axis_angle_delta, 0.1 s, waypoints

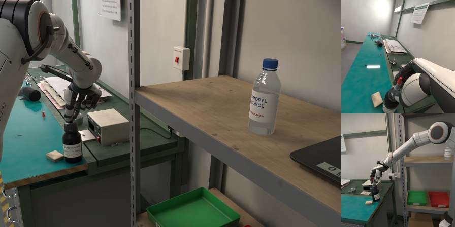R -228 795 188, -37 3 -93, -20 97 11, 15, tips 22 49 175, 33 85 177, 9 85 177, -14 57 92, -30 56 83. Camera 368 -183 625, -20 91 -36, 97 23 3

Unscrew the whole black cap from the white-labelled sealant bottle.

position: 0.0 0.0 -0.2; rotation: 0.19 -0.71 0.68 0.9; gripper: 2.1; thumb: -0.1 -0.3 0.1; index: 0.0 0.2 0.1; middle: 0.0 0.2 0.1; ring: 0.0 0.0 0.2; little: 0.0 0.0 0.1
